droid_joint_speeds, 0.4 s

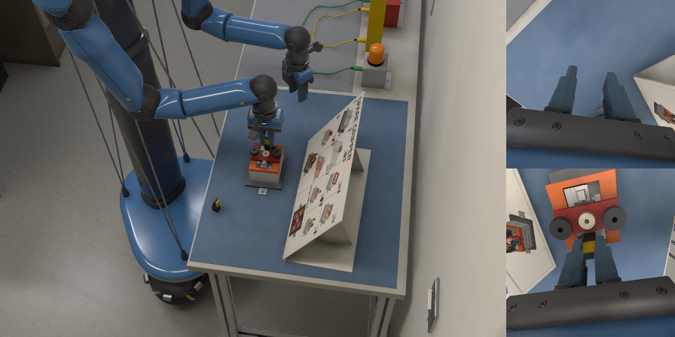R joints -45 10 88 0 -98 -75, 377 83 118, 0 0 -100, -86 -50 0, 16. L joints 15 -15 115 0 -99 -121, 330 283 113, 1 0 -100, 96 -27 1, 36. Torso joints 817. Base. Camera 1196 -787 1682, -41 40 -82, 75 65 -6

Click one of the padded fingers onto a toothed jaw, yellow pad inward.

[0.00, -0.01, 0.04, 0.00, -0.03, 0.00, 1.00, 0.00, -0.01, 0.01, 0.00, 0.00, 0.00, 0.61, 0.000, 0.000, 0.000, 0.000]
